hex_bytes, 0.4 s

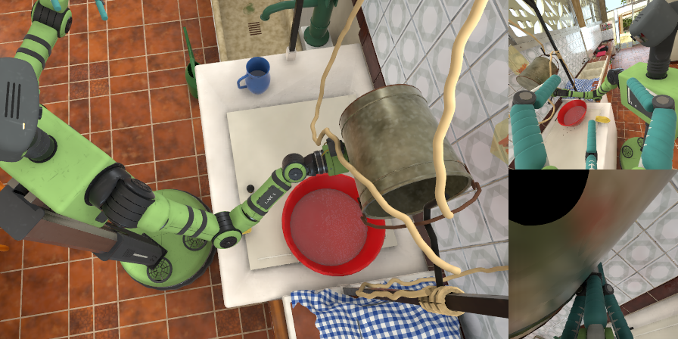R 330 842 326, 97 -20 17, 22 29 -93, 2. L -352 599 557, 41 7 -91, -88 -22 -42, 102. Camera 1379, 0 95 30, 100 0 0

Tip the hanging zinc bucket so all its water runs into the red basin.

6CAAC478F8037C54C7FFF800800800800800800000
